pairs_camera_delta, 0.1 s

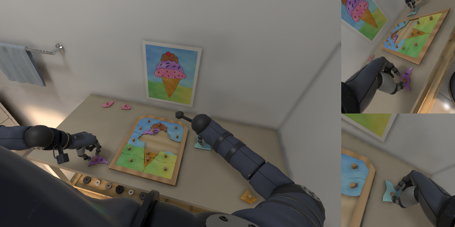R 147 117 772, -3 73 68, 57 -55 62, 11, tips 15 28 125, 15 66 126, 7 44 74, -10 40 66, -22 40 59. L -319 171 692, -3 73 69, -70 48 -54, 9, tips 15 -30 125, 15 -64 125, 6 -44 74, -10 -40 66, -21 -40 59. Base. Camera 656, 4 -73 -68

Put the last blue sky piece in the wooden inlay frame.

R: position x=+1 y=+6 z=+6 grip=-1 thumb thumb_x=+0 thumb_y=+0 thumb_z=+0 index index_x=+0 index_y=+0 index_z=+0 middle middle_x=+0 middle_y=+0 middle_z=+0 ring ring_x=+0 ring_y=+0 ring_z=+0 little little_x=+1 little_y=+0 little_z=-1 | L: position x=+0 y=+0 z=+0 grip=+1 thumb thumb_x=+0 thumb_y=+0 thumb_z=+0 index index_x=+0 index_y=+0 index_z=+0 middle middle_x=+0 middle_y=+0 middle_z=+0 ring ring_x=+0 ring_y=+0 ring_z=+0 little little_x=-1 little_y=+0 little_z=-1 | base forward=+0 left=+0 turn_left=+0.0
